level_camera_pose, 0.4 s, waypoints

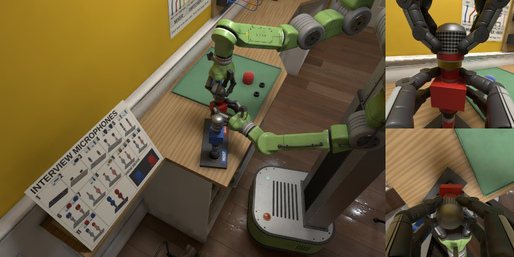R 108 722 803, 0 100 0, 84 0 55, 19, tips 19 -17 145, 18 18 145, -18 18 145, -18 -17 145. L 111 787 800, -63 0 78, 78 0 63, 23, tips 18 19 146, 18 -20 147, -18 -31 146, -18 32 146. Base. Camera 946, 0 76 65, 100 0 0
R527681451500600500584500555019t500500500i500500500m500500500r500500500 L528697450437500578578500563023t500500500i500500500m500500500r500500500 B500500500

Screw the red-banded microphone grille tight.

R527681451500600500592500539004t499517492i501474488m501474488r501524489 L528697450437500578578500563008t500477490i500534485m500521494r500479494
